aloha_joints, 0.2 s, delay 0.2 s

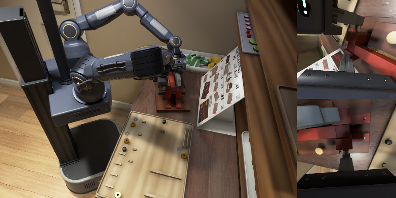R joints 46 44 55 116 -67 57 -110, 410 -214 852, 3 8 -100, -36 -93 -9, 0. L joints -15 75 22 63 15 44 -1, 505 -235 881, -19 -75 -63, 16 62 -77, 0. Torso joints 504. Base. Camera 1 -945 1601, 30 65 -70, 92 -39 3
[-0.269, 1.307, 0.383, 1.091, 0.257, 0.775, -0.024, 0.00, 0.796, 0.776, 0.956, 2.032, -1.164, 0.989, -1.915, 0.00, 0.504, 0.000, 0.000, 0.000]

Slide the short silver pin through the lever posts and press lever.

[-0.273, 1.315, 0.377, 1.089, 0.253, 0.770, -0.023, 0.00, 0.792, 0.783, 0.954, 2.005, -1.157, 0.999, -1.935, 0.00, 0.504, 0.000, 0.000, 0.000]
